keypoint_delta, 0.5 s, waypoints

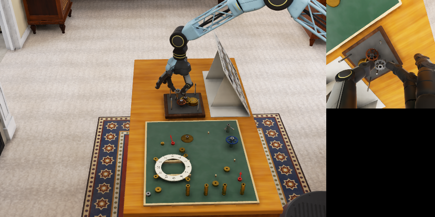R 61 1093 1583, -3 100 -1, -84 -2 54, 28, tips 0 -28 176, 30 98 176, 0 23 178, -30 94 176. Camera 1205, -1 61 79, 100 1 0

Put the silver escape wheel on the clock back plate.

R501504500487500509511501493t500506498i500500500m500493498r500500500
